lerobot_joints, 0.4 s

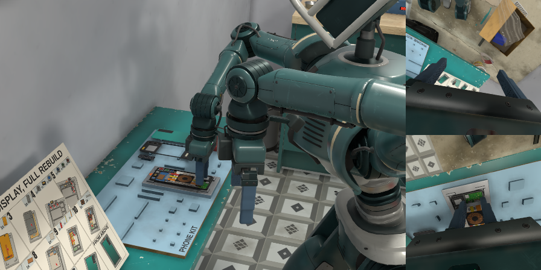R joints 86 67 -112 128 -108 71 -96, 325 -262 830, 0 0 -100, 34 94 0, 31. L joints -6 123 26 129 -53 83 -134, 307 282 1098, 0 0 -100, 0 100 0, 110. Torso joints 383. Base. Camera 456 1147 1625, -8 -90 -43, -100 7 4
{"right_j1.pos": 86.1, "right_j2.pos": 67.2, "right_j3.pos": -112.2, "right_j4.pos": 128.3, "right_j5.pos": -107.8, "right_j6.pos": 71.2, "right_j7.pos": -95.6, "right_grip.pos": 28, "left_j1.pos": -6.1, "left_j2.pos": 122.6, "left_j3.pos": 26.3, "left_j4.pos": 128.5, "left_j5.pos": -53.5, "left_j6.pos": 83.2, "left_j7.pos": -134.2, "left_grip.pos": 100, "t1.pos": 383.1, "forward.pos": 0.0, "left.pos": 0.0, "turn_left.pos": 0.0}

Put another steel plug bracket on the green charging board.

{"right_j1.pos": 85.6, "right_j2.pos": 67.1, "right_j3.pos": -112.3, "right_j4.pos": 128.2, "right_j5.pos": -108.3, "right_j6.pos": 70.7, "right_j7.pos": -95.2, "right_grip.pos": 23, "left_j1.pos": -6.1, "left_j2.pos": 122.6, "left_j3.pos": 26.3, "left_j4.pos": 128.6, "left_j5.pos": -53.5, "left_j6.pos": 83.2, "left_j7.pos": -134.2, "left_grip.pos": 100, "t1.pos": 383.1, "forward.pos": -0.1, "left.pos": -0.1, "turn_left.pos": 0.0}
